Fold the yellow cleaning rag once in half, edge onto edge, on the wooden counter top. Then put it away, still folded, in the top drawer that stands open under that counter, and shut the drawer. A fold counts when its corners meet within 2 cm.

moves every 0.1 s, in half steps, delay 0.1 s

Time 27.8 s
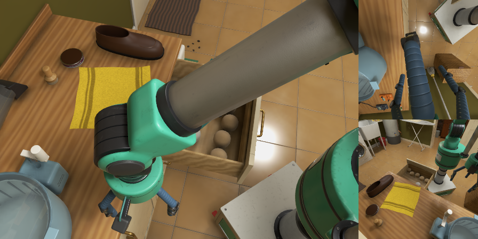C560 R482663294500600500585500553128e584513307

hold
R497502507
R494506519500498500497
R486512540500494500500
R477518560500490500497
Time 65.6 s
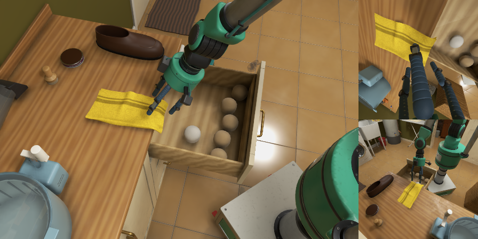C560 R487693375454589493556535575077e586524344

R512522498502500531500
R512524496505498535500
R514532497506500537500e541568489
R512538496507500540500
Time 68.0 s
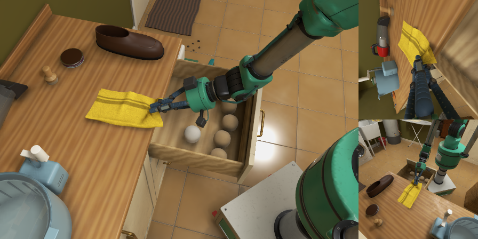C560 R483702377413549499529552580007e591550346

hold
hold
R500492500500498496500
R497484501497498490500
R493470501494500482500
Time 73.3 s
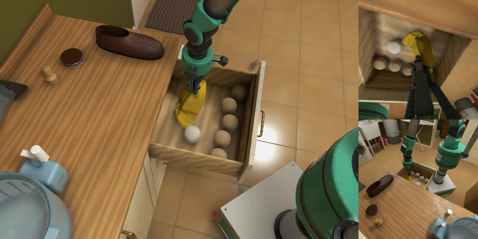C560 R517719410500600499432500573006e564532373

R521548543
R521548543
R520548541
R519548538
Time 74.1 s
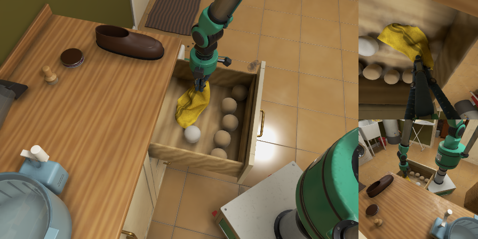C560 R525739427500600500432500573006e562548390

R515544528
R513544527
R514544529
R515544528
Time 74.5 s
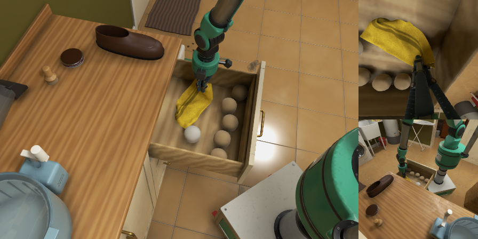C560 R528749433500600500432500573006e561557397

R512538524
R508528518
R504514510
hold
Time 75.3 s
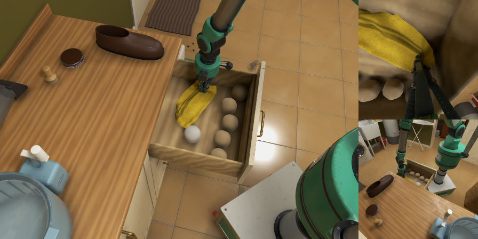C560 R530757439500600500432500573006e561564403

R500498500
R500498500500500500510
R500498500500500500505
hold
R498498499
hold
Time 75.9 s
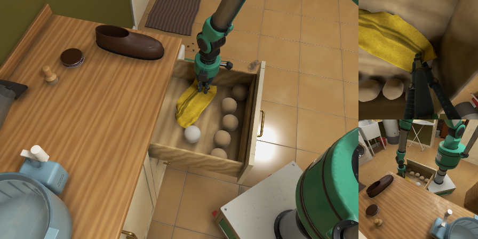C560 R530757439500600500432500574016e561564403

hold
hold
hold
hold
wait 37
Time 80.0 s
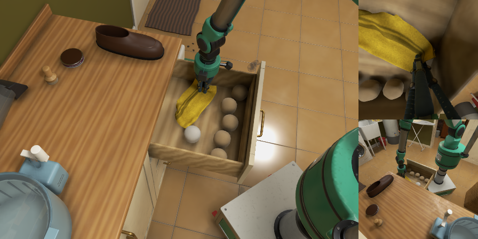C560 R530757438500600500432500573012e561564403

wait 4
R500500500500500500506
hold
hold
R501498498
R501498498500500500506
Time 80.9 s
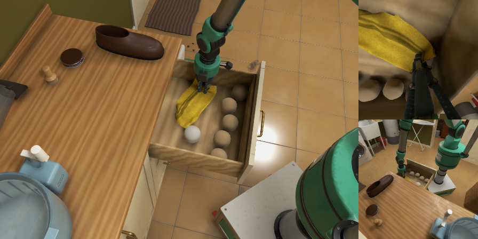C560 R530757438500600500432500573017e561564403

hold
R500498500500500500506
hold
R500498500500500500506
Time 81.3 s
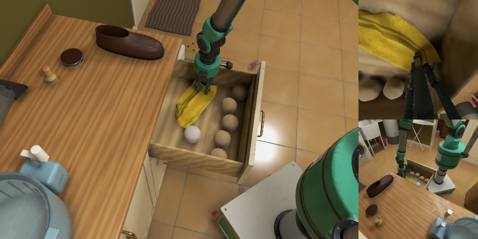C560 R530757438500600500432500573029e561564402

hold
R501494498
R500478496
R498456495
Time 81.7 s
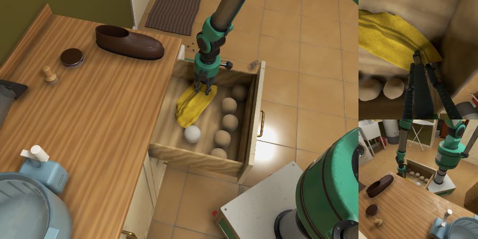C560 R530756438500600500432500573035e561564402

R497432492
R497414490
R501408483498508499500
R500410478498518499500
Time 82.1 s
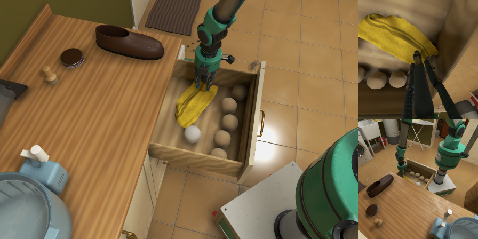C560 R530744436500600501432499573035e565553397

R504430476498528499500
R504448476498534499500
R505466476498538499500
R505470476498538499500
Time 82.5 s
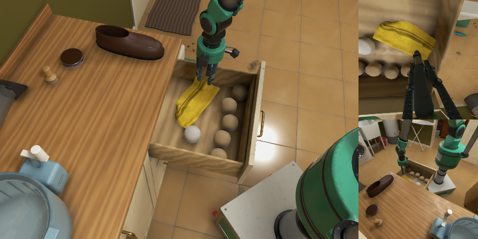C560 R530728432499600500447499585035e570540389

R504470476500538500500
R504470476498538499500
R505470476498538499500
R507470479498538499500
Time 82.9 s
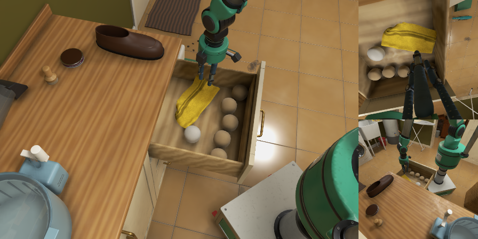C560 R531722427500600500472500596035e572535384

R505472476500538500500
R504470476500538500500
R505472476498538499500
R505470476498538499500
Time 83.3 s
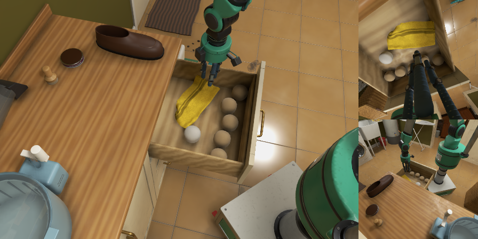C560 R532716422500600500500500600035e575529379

R505470476500538500500
R505470476500538500500
R505472476498538499500
R503472477498538499500
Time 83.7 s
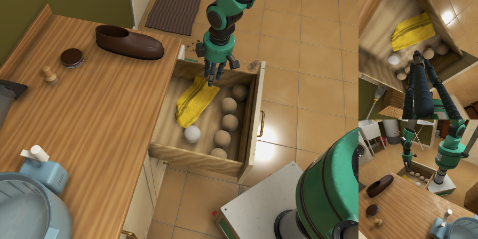C560 R533710417500600500527500596035e578524373

R505470476500538500500
R505470476500538500500
R505472478498536499500
R503476482498532499500
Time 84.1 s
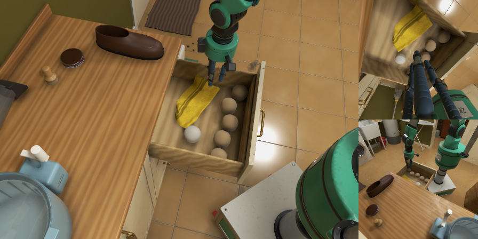C560 R534704412500600501553500585035e581519368

R503482486500524500500
R501488492500516500500
R500494496
hold
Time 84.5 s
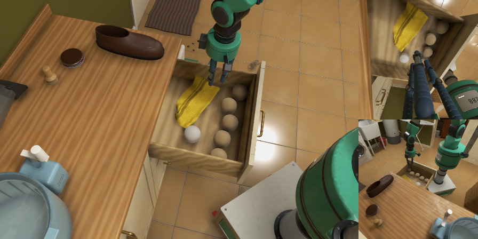C560 R535700409500600500568500574035e583516364

hold
R509498495499500502497
R520498489498500504489
R536500480499500508500
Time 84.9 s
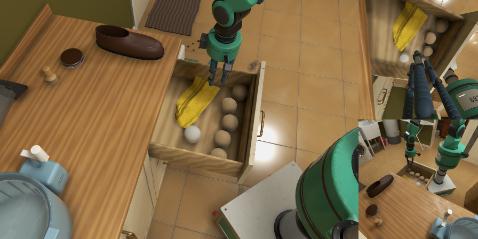C560 R536700408499600500568501573035e584516364

R549500475498500510477
R566500466497500514500
R577498460495498517481
R581502460497498518500
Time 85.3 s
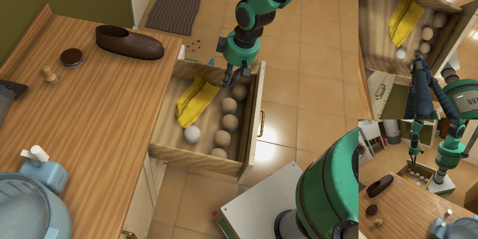C560 R547700402491600498568508573008e592513362

R579502466499500517500e563486485
R576504467500500515495e559488488
R579504472500500515500
R578504474502498516500e567502478
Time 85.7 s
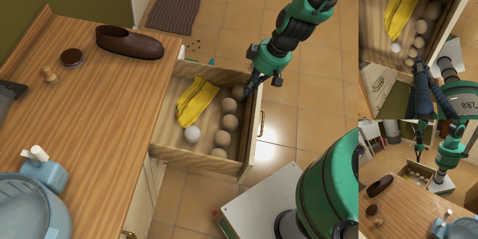C560 R564701395478598497566517573002e606510359

R579504476503498519500
R582510480504500517500e567510480
R583520478506500518500
R570546483506500518500
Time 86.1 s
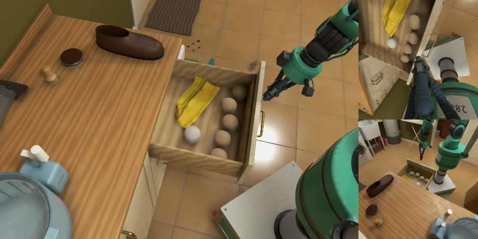C560 R581702390464593499563525574002e621512353

R547570487504500512500
R522584494503500508500
R502588501503500503500
R493586501503500503500
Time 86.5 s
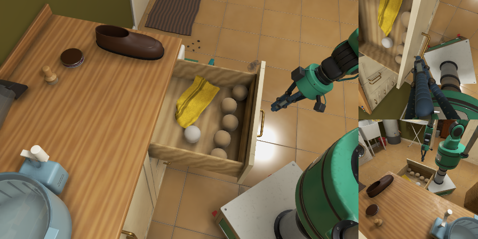C560 R589717389455590500560530574002e629525354

R483574504503500503500
R472548506e480546522
R462524508504500502500e474522515
R459508511
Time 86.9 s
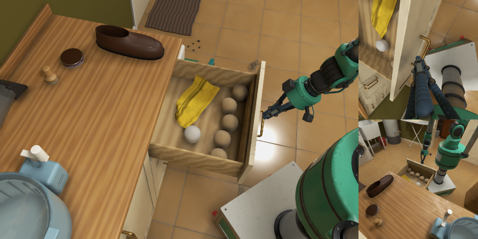C560 R585730390454589501560530575002e627539360

R457502510500500504500
R451498514500500504500
R439498516501500507500
R433498516503500510500
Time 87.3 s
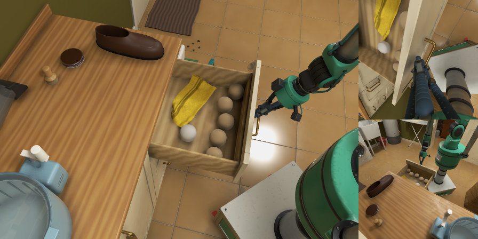C560 R576731392452588502559530575002e622542361

R430498517503500510500
R430498519503500510500
R430498519503500510500
R430498517501498509500e469514511
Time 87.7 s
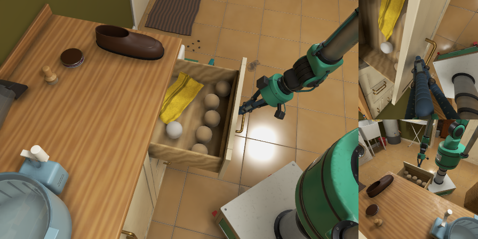C560 R561731395447585504558532575002e617545360

R430498517501498509500e465510518
R430498517501500509500
R430498517503500510500
R430498517503500508500
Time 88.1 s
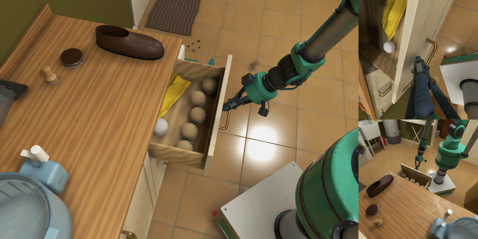C560 R547731398443582504556535575002e610548362

R430498517501500507500
R433498516501500507500
R430498517501500507500
R430498517501500507500
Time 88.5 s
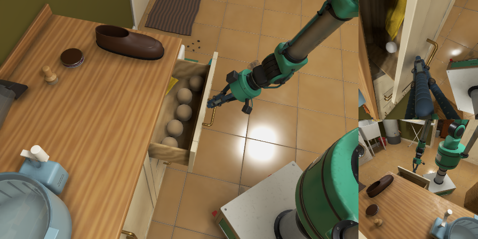C560 R532731402439579505554536576002e604552362

R430498517501500507500
R432498518501500507500
R435498516502500505500
R437498515502500505500e469514507
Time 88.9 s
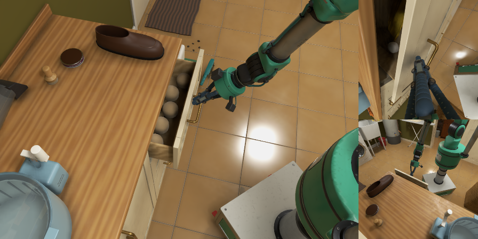C560 R518731405436577506553538576002e598556362

R443498513
R447498513500498504500
R452498513500498504500
R457498510
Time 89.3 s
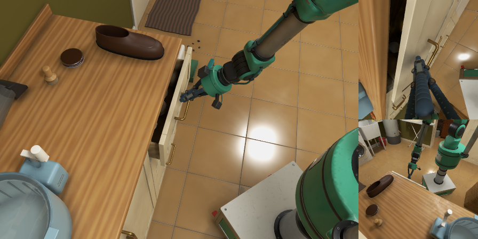C560 R507731408434575506551539577002e592559364

R461498510
R466498508501500503500
R469498507
R471498508
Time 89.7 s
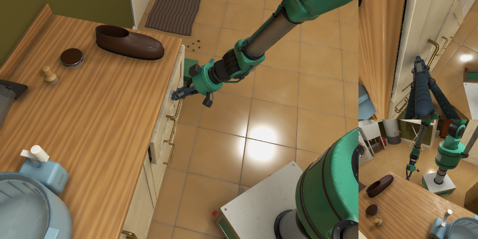C560 R499731410433574506551539577002e588561365

R471498508
R474500506
R481500505
hold
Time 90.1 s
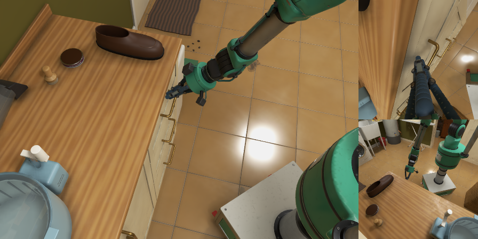C560 R494731411433574506551539577002e585562365

hold
R503494499500500500500
R517490496
R543480490501500498500
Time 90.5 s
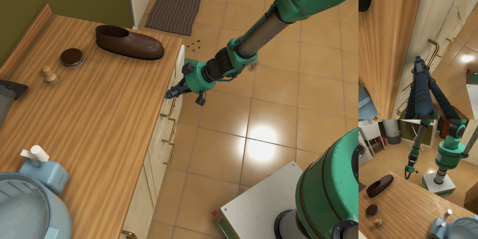C560 R494730411434574506551539577002e585562365

R565474484499500497510
R579462481498500495508
R584454480497500490538
R582442480496500488500
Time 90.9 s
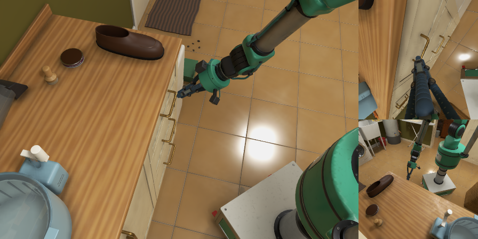C560 R507724408435576507552538576002e593555362

R573434480495500485540
R563434485496500483540
R555440488495498485540
R539456488495498487500
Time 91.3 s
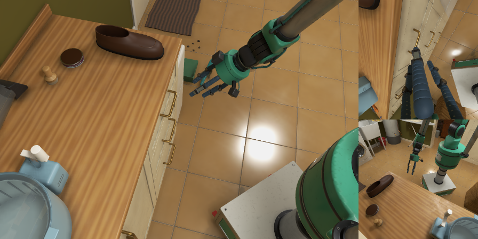C560 R522710404442581506556534576061e602538356

R526472494
R512488496498500495500
hold
hold
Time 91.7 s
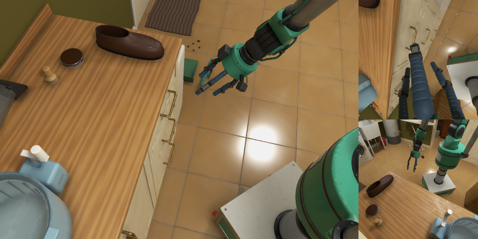C560 R527705403446584504557533575080e604529355

R501500498
hold
hold
hold
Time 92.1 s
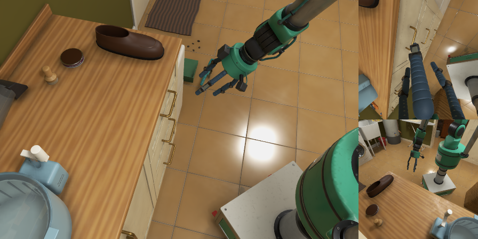C560 R526705403446584504557533575080e604529355

hold
hold
hold
hold
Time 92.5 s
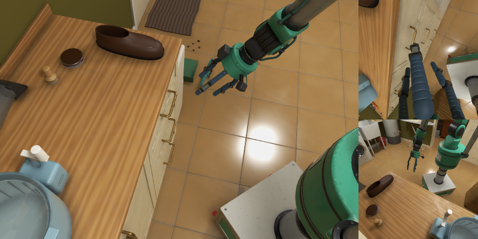C560 R527705403446584504557533575080e604529355

done
